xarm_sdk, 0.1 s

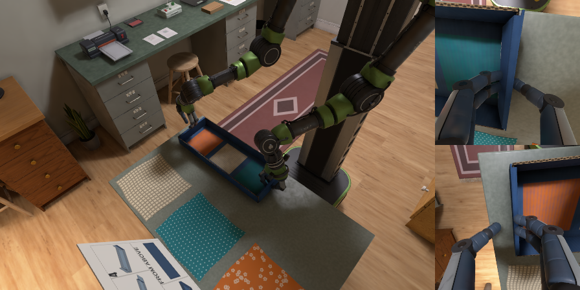R 540 -434 67, 0 1 -100, -5 100 1, 22, tips 0 -20 146, 12 19 147, -12 19 147. L 518 48 30, 1 -12 -99, -5 99 -12, 13, tips 0 15 142, 12 -15 144, -12 -15 144. Base. Camera 1009 341 950, -40 -50 -77, -72 69 -7
right.set_servo_cartesian([540.2, -434.3, 66.9, 179.5, 0.1, -177.2])
right.set_gripper_position(148)
right.move_thumb(0.0, -19.8, 145.8)
right.move_index(11.5, 19.2, 146.6)
right.move_middle(-11.5, 19.2, 146.6)
left.set_servo_cartesian([517.6, 47.9, 29.7, -173.0, 0.2, -177.0])
left.set_gripper_position(86)
left.move_thumb(0.0, 14.7, 141.6)
left.move_index(11.5, -15.0, 144.1)
left.move_middle(-11.5, -15.2, 144.4)
base.move(0.0, 0.0, 0.0)

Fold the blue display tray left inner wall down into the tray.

right.set_servo_cartesian([538.8, -433.0, 53.9, 180.0, -0.1, -177.3])
right.set_gripper_position(204)
right.move_thumb(0.0, -19.7, 145.8)
right.move_index(11.5, 25.9, 149.5)
right.move_middle(-11.5, 29.8, 149.6)
left.set_servo_cartesian([517.8, 49.6, 26.5, -166.0, 0.1, -177.0])
left.set_gripper_position(0)
left.move_thumb(0.0, -6.2, 131.4)
left.move_index(11.5, 2.7, 136.3)
left.move_middle(-11.5, 3.0, 137.0)
